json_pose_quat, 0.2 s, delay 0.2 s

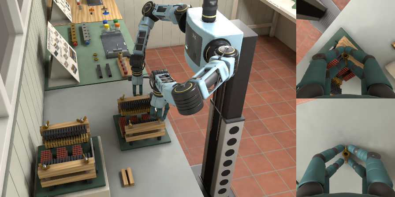R 318 -292 22, 0 -1 -100, 23 97 -1, 6, tips 19 -11 131, 19 12 131, -19 12 131, -19 -11 131. L 300 112 160, -1 -1 -100, 71 70 -2, 0, tips 19 5 131, 19 -9 131, -19 -6 130, -19 8 130. Base. Camera 622 1228 1115, -19 -79 -59, -97 24 -1
{"right": {"position": [0.318, -0.292, 0.022], "rotation": [0.000, -0.114, -0.993, 0.003], "gripper": 0.006, "thumb": [0.019, -0.011, 0.131], "index": [0.019, 0.012, 0.131], "middle": [-0.019, 0.012, 0.131], "ring": [-0.019, -0.011, 0.131]}, "left": {"position": [0.300, 0.112, 0.160], "rotation": [0.000, -0.384, -0.923, 0.008], "gripper": 0.000, "thumb": [0.019, 0.005, 0.131], "index": [0.019, -0.009, 0.131], "middle": [-0.019, -0.006, 0.130], "ring": [-0.019, 0.008, 0.130]}, "base": [0.000, 0.000, 0.000]}

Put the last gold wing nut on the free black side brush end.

{"right": {"position": [0.319, -0.292, 0.024], "gripper": 0.000, "thumb": [0.019, -0.003, 0.130], "index": [0.019, 0.001, 0.128], "middle": [-0.019, 0.002, 0.128], "ring": [-0.019, -0.001, 0.128]}, "left": {"position": [0.300, 0.112, 0.159], "thumb": [0.019, -0.016, 0.119], "index": [0.019, 0.024, 0.109], "middle": [-0.019, 0.025, 0.107], "ring": [-0.019, -0.022, 0.109]}}
